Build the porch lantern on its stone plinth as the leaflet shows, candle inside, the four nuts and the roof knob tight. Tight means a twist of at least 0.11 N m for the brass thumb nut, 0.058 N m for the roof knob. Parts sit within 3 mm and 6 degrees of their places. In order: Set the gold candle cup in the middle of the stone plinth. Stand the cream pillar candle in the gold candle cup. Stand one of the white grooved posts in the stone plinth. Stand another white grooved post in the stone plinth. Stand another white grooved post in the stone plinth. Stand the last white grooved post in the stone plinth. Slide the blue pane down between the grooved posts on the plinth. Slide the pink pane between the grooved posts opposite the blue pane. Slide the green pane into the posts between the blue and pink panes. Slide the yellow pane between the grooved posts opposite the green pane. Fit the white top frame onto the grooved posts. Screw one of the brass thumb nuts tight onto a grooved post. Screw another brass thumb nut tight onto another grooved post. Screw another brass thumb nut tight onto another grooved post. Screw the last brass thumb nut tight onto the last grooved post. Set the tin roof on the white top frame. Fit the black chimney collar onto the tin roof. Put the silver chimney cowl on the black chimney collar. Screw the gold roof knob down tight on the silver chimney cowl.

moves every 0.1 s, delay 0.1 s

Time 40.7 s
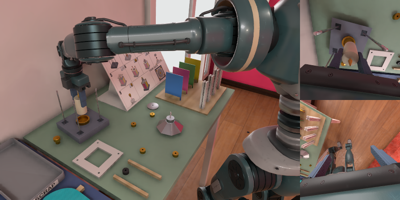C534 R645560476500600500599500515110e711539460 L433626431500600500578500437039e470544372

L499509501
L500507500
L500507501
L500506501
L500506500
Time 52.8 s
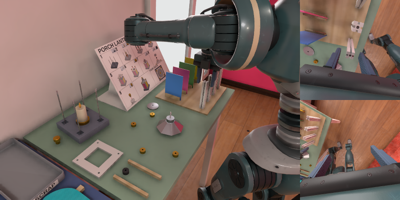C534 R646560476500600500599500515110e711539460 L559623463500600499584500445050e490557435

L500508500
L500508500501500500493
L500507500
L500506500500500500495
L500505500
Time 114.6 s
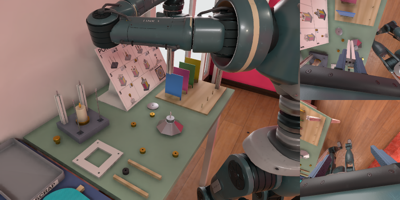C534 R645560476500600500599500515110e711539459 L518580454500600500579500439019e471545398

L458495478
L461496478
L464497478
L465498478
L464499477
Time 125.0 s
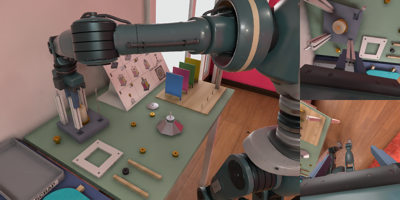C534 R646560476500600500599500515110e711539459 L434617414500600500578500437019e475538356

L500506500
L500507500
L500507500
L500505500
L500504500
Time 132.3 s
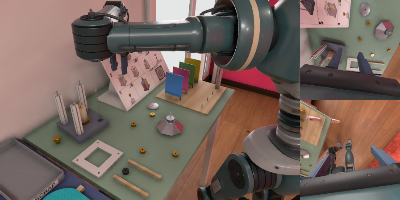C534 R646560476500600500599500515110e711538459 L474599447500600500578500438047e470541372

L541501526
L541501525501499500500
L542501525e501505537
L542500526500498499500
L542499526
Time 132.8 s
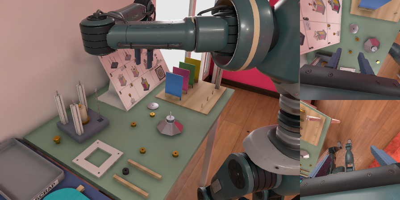C534 R645560476500600500599500515110e711538459 L497600461500600500579500439046e470546391

L543501526500498500500
L542502525
L541503524500499500504
L540503524
L538502523501499500500
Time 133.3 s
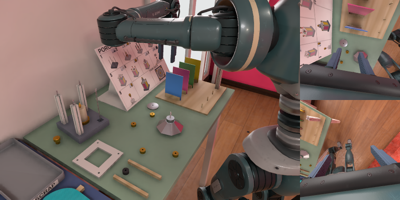C534 R645560476500600500599500515110e711538459 L520600475500600499581500442047e476549415

L538501522501498500500
L538501521
L536501520500499499500
L534501519e523499527
L534502518501499500500
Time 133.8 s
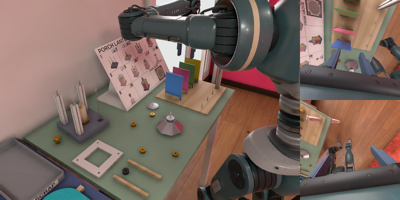C534 R646560476500600500599500515110e711538459 L541601487500600499583500444050e489552434

L533503517
L531503516500499500500
L528502514
L526501511
L525502510
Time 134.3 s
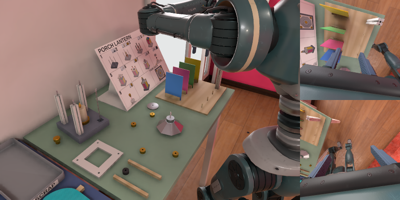C534 R646560476500600500599500515110e711539459 L559603496500600499584500445050e503552447

L524503509
L522504509
L520507508
L520509507
L519511506
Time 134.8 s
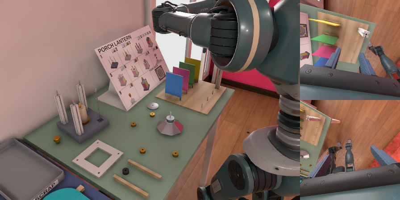C534 R646560476500600500599500515110e711539459 L572605501500600499584500445050e514553454

L518512506
L518513505
L517513504
L515513503
L514513502
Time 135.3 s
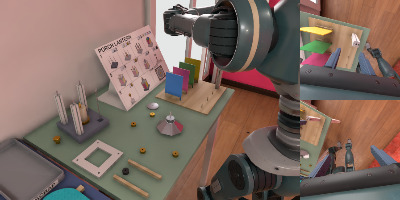C534 R646560476500600500599500515110e711539459 L582612504500600499584500445050e524556457

L510510501
L507507501
L503504501
hold
hold
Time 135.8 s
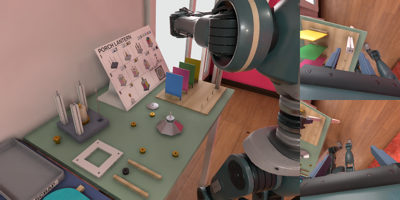C534 R646560476500600500599500515110e711539459 L587616505500600500584500445050e529558458

L500503500
L500506501
L499509501
L499510500
L500511500
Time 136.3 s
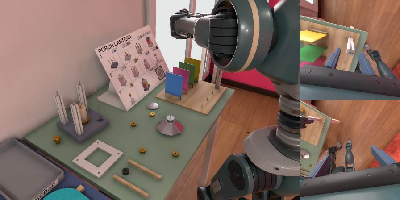C534 R646560476500600500599500515110e711539459 L587619506500600500584500445050e529559458

L500510500
L500509500
L500508501500500500496
L500507500
L500507500500500500493
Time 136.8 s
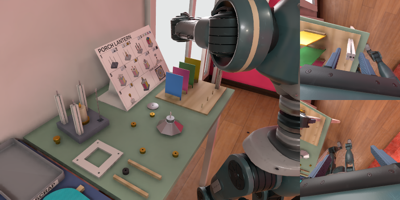C534 R646560476500600500599500515110e711539459 L587625506500600500584500445046e530562457

L500507500
L500507500501500500495
L500506500
L500505500
L500503500
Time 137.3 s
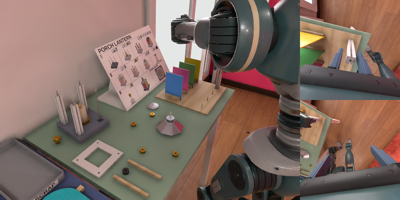C534 R646560476500600500599500515110e711539459 L587628506500600500584500445038e530564457

L500502500
hold
L500500500499500500503
hold
L501500500500500500495
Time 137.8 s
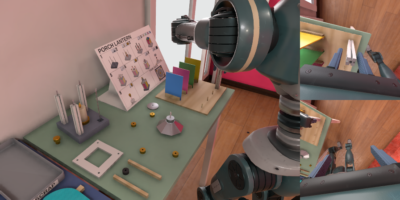C534 R645560476500600500599500515110e711539459 L587629506500600500584500445041e531564457

hold
L500500500
hold
hold
L500500500500499500473
hold
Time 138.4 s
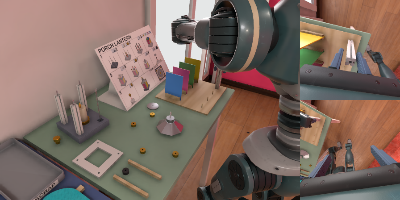C534 R646560476500600500599500515110e711539459 L587629506500600500584500445032e531564457

hold
hold
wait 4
L500499500
L500498500
L500496500
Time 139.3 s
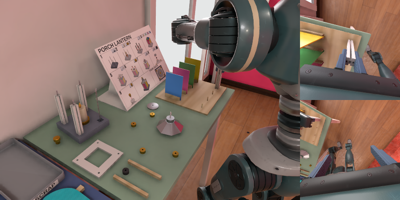C534 R646560476500600500599500515110e711539459 L587629506500600500584500446019e531564457

L500495500
L500494500
L499493500
L499493500
L500493500
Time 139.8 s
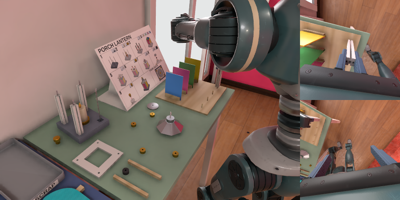C534 R646560476500600500599500515110e711539459 L587626506500600500584500446019e530563457

L500491500
L500490500
L500487500
L499483500
L497476497
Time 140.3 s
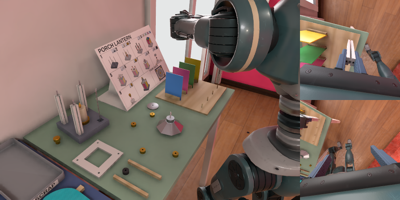C534 R646560476500600500599500515110e711539459 L587620506500600500584500446019e529560457

L494470494
L491467491
L489468488
L488473488
L487480488
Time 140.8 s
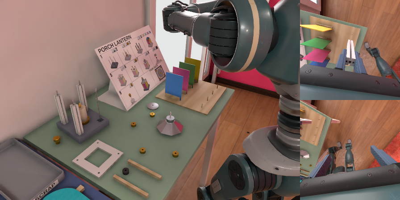C534 R646560476500600500599500515110e711539459 L582603501500600500584500446019e522553457

L484483485499501500500
L480484482
L477486479500501500500
L475487477
L471488477499501500500
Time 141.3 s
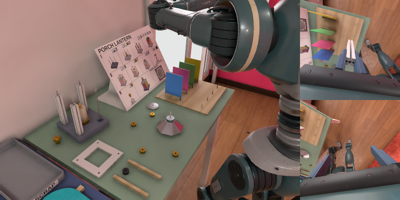C534 R646560476500600500599500515110e711539459 L572594491500600501583500445019e510549452

L468487476499502500500
L466487475
L465489474499502501500
L462489474
L460489472500502500500
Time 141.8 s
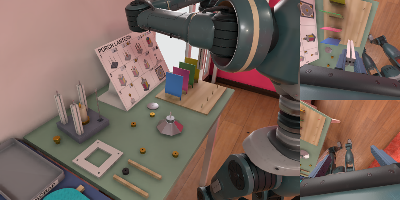C534 R645560476500600500599500515110e711539459 L553587477500600500582500442019e493547439

L458490471500502500500
L458491471499502500500
L458492472499502500500
L457494472
L458495473499501500500
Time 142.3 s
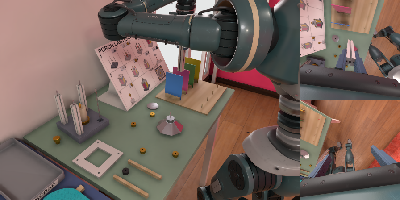C534 R646560476500600500599500515110e711539459 L530582461500600500580500439019e476545415

L457495473499502500500
L459495474
L462494477500501501500
L462494478
L461494479
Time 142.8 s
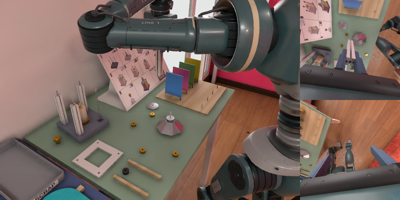C534 R645560476500600500599500515110e711539459 L507579447500600500578500437019e469543387

L462496480
L463498482
L462499483
L459499483
L458499483
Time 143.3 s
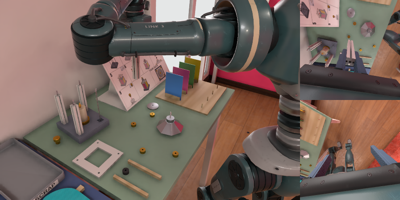C534 R646560476500600500599500515110e711539459 L485577437500600500578500437019e471541367

L459499485
L460498487e503501488
L463499490
L468499495
L473500499
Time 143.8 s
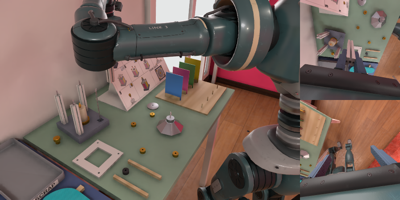C534 R645560476500600500599500515110e711538459 L464577429500600500578500437019e474540357

L478501505
L482503508
L484505509
L485507508
L488507506
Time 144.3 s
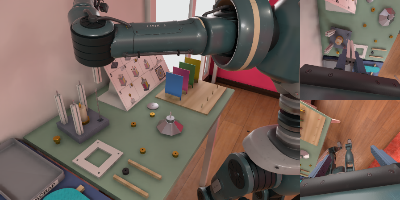C534 R646560476500600500599500515110e711538459 L452579433500600500578500437019e473540362

L493507504500501500500
L497506502
L499506500
L500505499
L500505500
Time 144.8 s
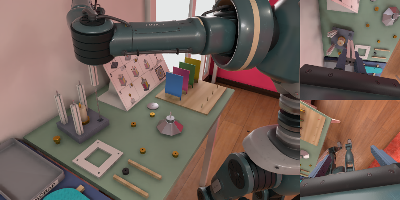C534 R646560476500600500599500515110e711538459 L449582434500600499577500437019e472540364

L500504500
L500502500
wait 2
L500501500
hold
L500501500
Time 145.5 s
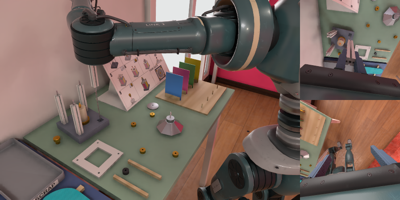C534 R646560476500600500599500515110e711538459 L449584434500600500577500437019e472540363

L500502501
hold
L501502500
L501502500
L500502499
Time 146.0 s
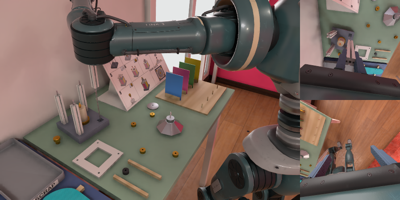C534 R645560476500600500599500515110e711538459 L450585434500600500577500437019e472540363

L500502499
L500502500
L500502500
L500502500
L500502500
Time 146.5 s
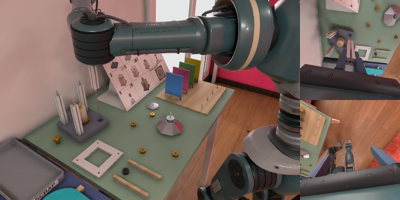C534 R646560476500600500599500515110e711538459 L450586434500600500577500437019e472540363

L500502500
L500502500
L500502500
L500502500
hold
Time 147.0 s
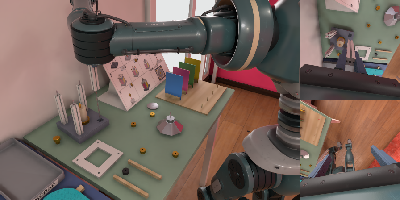C534 R646560476500600500599500515110e711538459 L450587434500600500577500437019e472540363

hold
hold
L500501500
L500502500
L500503500
L500503500
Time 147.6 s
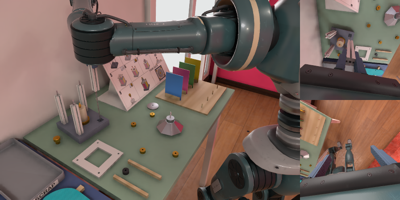C534 R646560476500600500599500515110e711538459 L450588434500600500577500437019e472540363

L500503500
L500504500
L500504500
L500504500
L500504500
